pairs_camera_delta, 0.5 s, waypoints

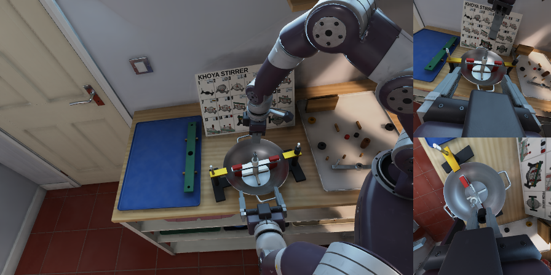R 171 -3 833, 11 57 81, 13 -82 56, 20. L 158 173 727, 2 -51 86, 98 -14 -11, 94. Base. Camera 937, -18 -57 -80

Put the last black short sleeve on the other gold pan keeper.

R: position x=-160 y=+80 z=+11 rotation rx=-3.6 ry=-10.9 rz=-14.5 grip=-19 | L: position x=+0 y=+0 z=+0 rotation rx=+0.0 ry=+0.0 rz=+0.1
